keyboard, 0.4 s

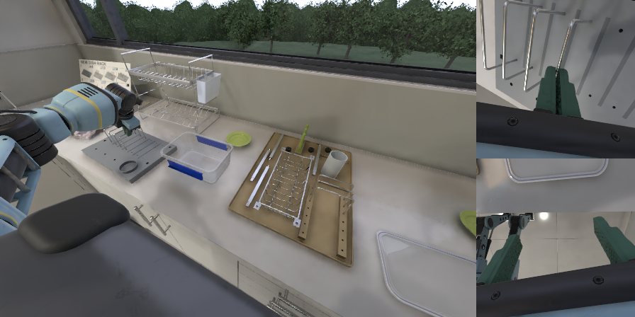R 455 243 -24, 0 100 0, 97 0 -26, 90. L -501 405 609, -41 88 24, 76 48 -44, 3. Base. Head 26 43. Camera 1350, 0 68 73, 100 0 0

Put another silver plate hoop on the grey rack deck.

L> r10 s1 x3
